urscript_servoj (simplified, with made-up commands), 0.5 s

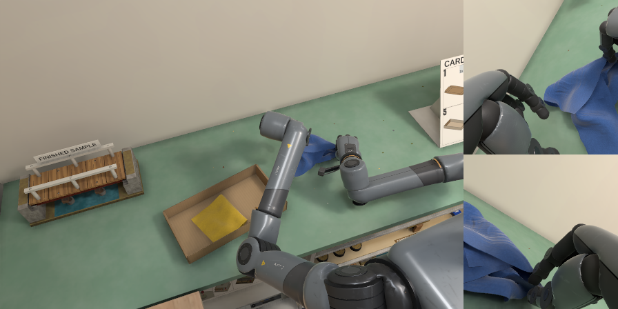R joints 44 41 -76 106 -9 -100 109, 584 -128 25, 40 -24 -88, 75 -47 47, 0, tips 17 38 124, 24 55 125, 6 44 75, -13 40 66. L joints 42 27 -30 97 47 -76 2, 636 45 99, 2 -2 -100, -71 71 -3, 22, tips 17 -20 123, 26 -73 125, 6 -44 75, -13 -40 67. Torso joints 653. Camera -50 464 1027, 60 -19 -77, -38 -92 -7
right: servoj([0.7757, 0.7122, -1.3305, 1.8581, -0.1503, -1.7455, 1.8985])
right: rq_move(255)
right: set_thumb([0.017, 0.038, 0.124])
right: set_index([0.024, 0.055, 0.125])
right: set_middle([0.006, 0.044, 0.075])
right: set_ring([-0.013, 0.040, 0.066])
left: servoj([0.7259, 0.4709, -0.5293, 1.7016, 0.8116, -1.3273, 0.0417])
left: rq_move(196)
left: set_thumb([0.017, -0.020, 0.123])
left: set_index([0.026, -0.073, 0.125])
left: set_middle([0.006, -0.044, 0.075])
left: set_ring([-0.013, -0.040, 0.067])
set_torso([0.653])

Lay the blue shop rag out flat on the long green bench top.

right: servoj([0.7754, 0.7084, -1.3318, 1.8491, -0.1515, -1.7402, 1.9004])
right: rq_move(254)
right: set_thumb([0.017, 0.048, 0.123])
right: set_index([0.023, 0.045, 0.123])
left: servoj([0.7262, 0.4708, -0.5293, 1.7008, 0.8118, -1.3270, 0.0414])
